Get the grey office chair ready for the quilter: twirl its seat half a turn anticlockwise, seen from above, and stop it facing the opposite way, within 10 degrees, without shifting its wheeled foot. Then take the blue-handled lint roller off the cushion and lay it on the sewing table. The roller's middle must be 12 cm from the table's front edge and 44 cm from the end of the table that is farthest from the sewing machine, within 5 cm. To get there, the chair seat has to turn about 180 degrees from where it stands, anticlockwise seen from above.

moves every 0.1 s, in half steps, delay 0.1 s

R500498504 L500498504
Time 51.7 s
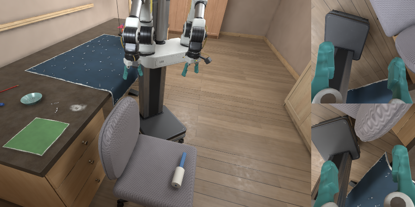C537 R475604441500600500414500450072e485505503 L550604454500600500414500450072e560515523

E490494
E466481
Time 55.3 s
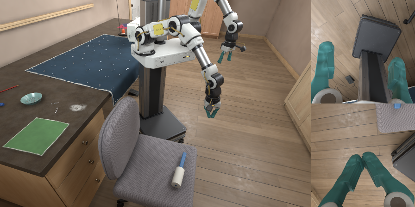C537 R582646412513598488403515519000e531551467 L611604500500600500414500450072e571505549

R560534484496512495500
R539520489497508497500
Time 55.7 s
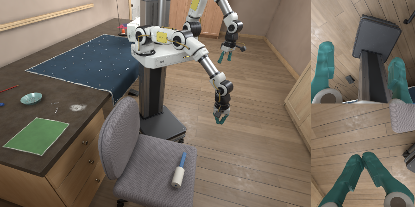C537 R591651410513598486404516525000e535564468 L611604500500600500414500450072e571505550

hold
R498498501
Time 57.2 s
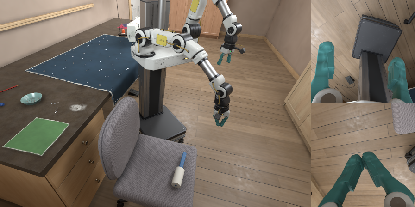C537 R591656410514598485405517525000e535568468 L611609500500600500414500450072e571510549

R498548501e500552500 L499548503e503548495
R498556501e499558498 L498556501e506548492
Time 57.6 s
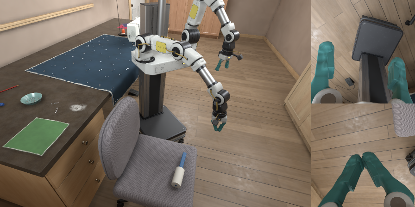C537 R591667410514598485405517525000e535579467 L611619500500600500414500450072e571519548

R498544501e500550500 L498544501e499546498
R496544501e500550500 L499546503e501546497
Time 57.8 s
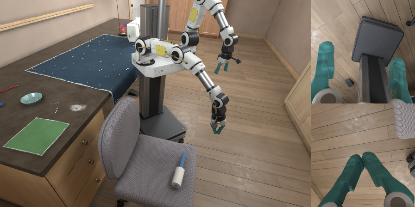C537 R591672410514598485405517525000e535583467 L611624500500600500414500450072e571524548

R499542503e500546500 L498542501e500546500
R499542503e500548500 L498542501e500546500
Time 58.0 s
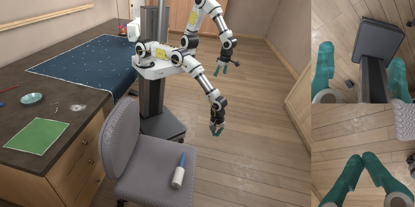C537 R591676410514598485405517525000e535588467 L611629500500600500414500450072e571528548

R499546503e500550500 L498544501e501548497
R498544501e500550500 L498544501e501546497
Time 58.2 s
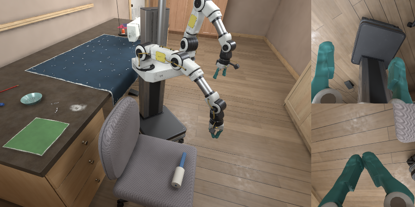C537 R591681410514598485405517525000e535592467 L611633500500600500414500450072e571533548

R498542501e500548500 L498542501e500544500
R498542501e500548500 L498544501e501546497
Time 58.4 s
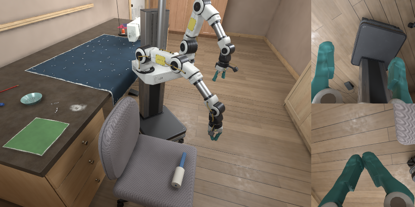C537 R591685410514598485405517525000e535597467 L611638500500600500414500450072e571537548

R498542501e500548500 L499544503e499546498
R498544501e499550498 L499544503e501546497
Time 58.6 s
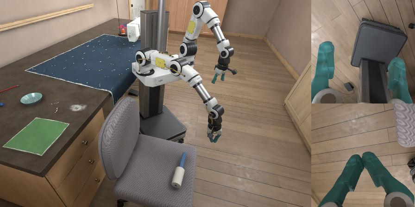C537 R591690410514598485405517525000e535601467 L611642500500600500414500450072e571542548

R499544503e499550498 L498544501e502546499
R499546503e500550500 L498544501e501546497
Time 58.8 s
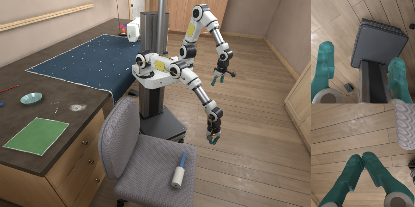C537 R591694410514598485405517525000e535606467 L611647500500600500414500450072e571547548

R498542501e500548500 L498542501e499546498
R498542501e500548500 L498542501e499546498
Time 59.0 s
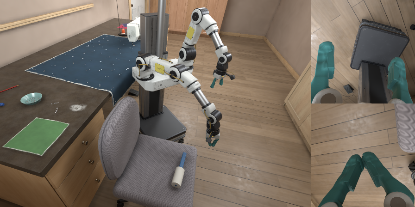C537 R591699410514598485405517525000e535611467 L610651500500600500414500450072e571551548

R498542501e500548500 L499544503e502548499
R498542501e500548500 L498544501e502546499
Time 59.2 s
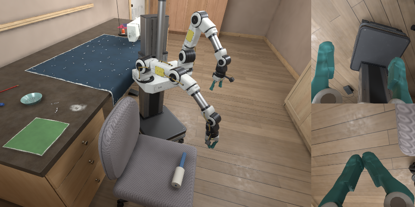C537 R591703410514598485405517525000e535615467 L610656500500600500414500450072e571556548

R499544503e500550500 L499546503e501546497
R499544503e500548500 L498544501e501546497
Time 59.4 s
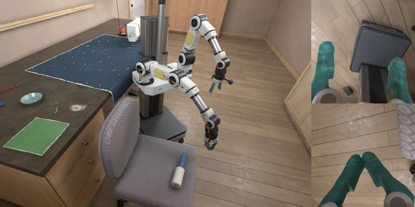C537 R591708410514598485405517525000e535619467 L610660500500600500414500450072e571560548

R498542501e500548500 L498542501e499546498
R498542501e499548498 L500542500e500546500
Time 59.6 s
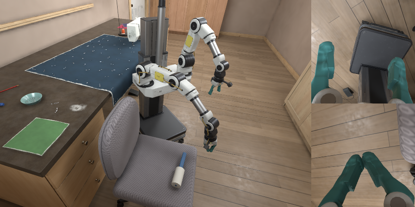C537 R591712410514598485405517525000e535624468 L610665500500600500414500450072e571565548

R498546501e499552498 L498544501e501548497
R498546501e500550500 L499544503e501546497
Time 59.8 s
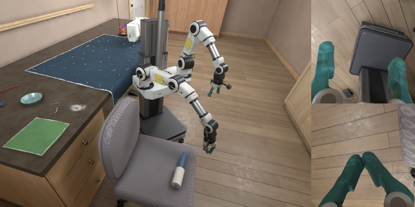C537 R591717410514598485405517525000e535629467 L611669500500600500414500450072e571569548

R498540501e500546500 L498540501e500544500
R501530502e500538500 L500532500e497544505
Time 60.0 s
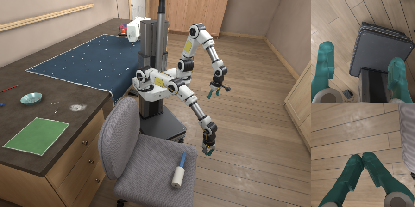C537 R591721410514598485405517525000e535633467 L610674500500600500414500450072e571574549

R501522502e500530500 L500522500e497536505
R498512501 L498512501e499520503
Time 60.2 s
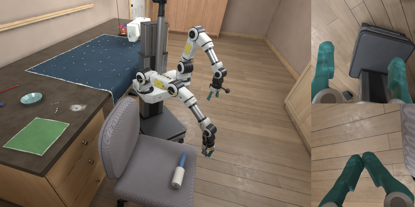C537 R591724410514598485405517525000e535636468 L611676500500600500414500450072e571578549

hold
hold
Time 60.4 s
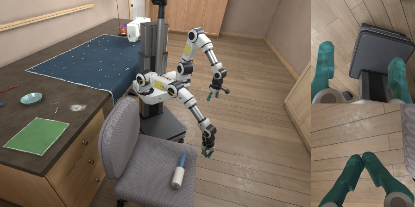C537 R591724410514598485405517525000e535636468 L611677500500600500414500450072e570578550

hold
hold
R499514503
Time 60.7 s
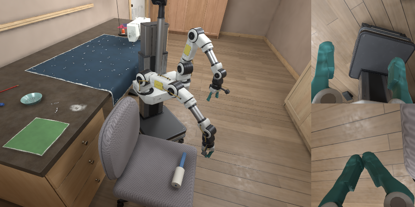C537 R591724410514598485405517525000e535636468 L611677500500600500414500450072e571578550

R496530501
R490554501 L498500501
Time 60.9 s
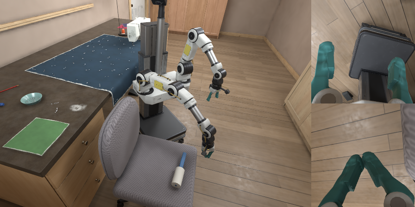C537 R591727410514598485405517525000e535639467 L611677500500600500414500450072e571578550

R482566502501502502500
R470554506
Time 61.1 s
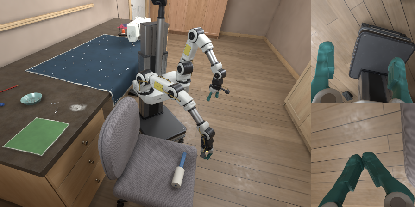C537 R589734410513598486405517525000e535643467 L610677500500600500414500450072e571578549

R465532508500500500500
R468512513
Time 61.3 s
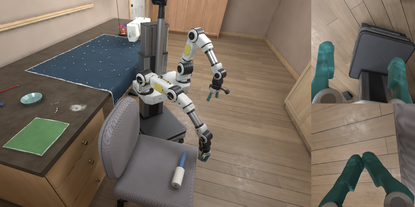C537 R586738411513598486405516525000e535643466 L610677500500600500414500450072e571578549

R480504517
R487500519
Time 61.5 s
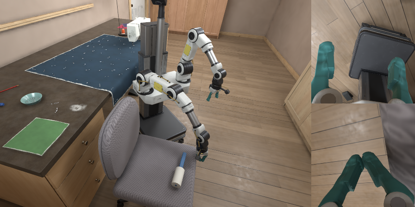C537 R584738412513598485405517525000e534640466 L610677500500600500414500450072e571578549

R489500518
R491500511
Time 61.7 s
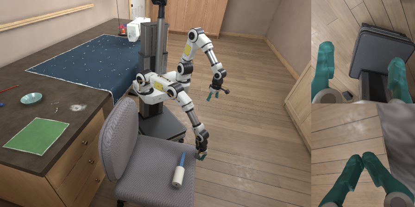C537 R584738414513598485405517525000e535638467 L611677500500600500414500450072e571578549

R493500504502500499500
hold
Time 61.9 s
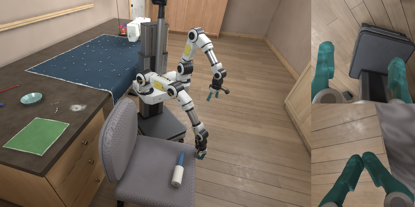C537 R583738415513598486405517525000e535637467 L611677500500600500414500450072e571578549

hold
hold
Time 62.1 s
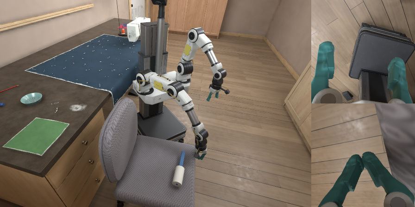C537 R583738415513598486405517525000e534637467 L611677500500600500414500450072e571578549

hold
hold
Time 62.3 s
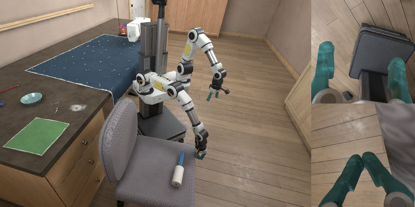C537 R583738415513598486405517525000e534637467 L611677500500600500414500450072e571578549

hold
hold
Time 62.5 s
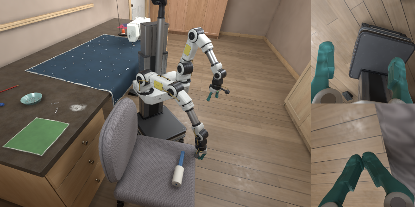C537 R583738415513598486405517525000e534637467 L610677500500600500414500450072e571578549

hold
hold
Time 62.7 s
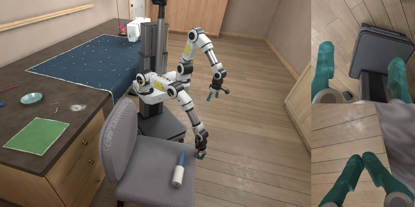C537 R583738415513598486405517525000e534637467 L610677500500600500414500450072e571578549

hold
hold
